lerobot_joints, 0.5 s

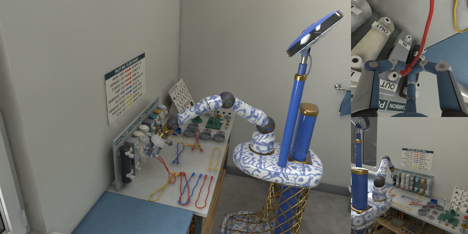R joints -32 50 -4 69 -13 28 -61, 707 326 215, 56 14 -81, -20 98 3, 8, tips 0 -16 133, 8 8 131, -4 8 131. Torso joints 593. Base. Camera 150 1716 1158, 25 -87 -43, -96 -28 2
{"j1.pos": -32.3, "j2.pos": 50.1, "j3.pos": -4.4, "j4.pos": 68.5, "j5.pos": -12.9, "j6.pos": 27.6, "j7.pos": -60.8, "grip.pos": 5, "thumb_x.pos": 0.0, "thumb_y.pos": -15.9, "thumb_z.pos": 132.6, "index_x.pos": 7.8, "index_y.pos": 7.7, "index_z.pos": 130.5, "middle_x.pos": -3.9, "middle_y.pos": 7.8, "middle_z.pos": 130.9, "t1.pos": 593.0, "forward.pos": 0.0, "left.pos": 0.0, "turn_left.pos": 0.0}

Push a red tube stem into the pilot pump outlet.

{"j1.pos": -32.3, "j2.pos": 50.1, "j3.pos": -4.4, "j4.pos": 68.5, "j5.pos": -12.8, "j6.pos": 27.7, "j7.pos": -60.8, "grip.pos": 0, "thumb_x.pos": 0.0, "thumb_y.pos": 3.5, "thumb_z.pos": 119.2, "index_x.pos": -10.2, "index_y.pos": -6.2, "index_z.pos": 113.3, "middle_x.pos": 13.1, "middle_y.pos": -7.1, "middle_z.pos": 111.7, "t1.pos": 593.0, "forward.pos": 0.0, "left.pos": 0.1, "turn_left.pos": 0.0}
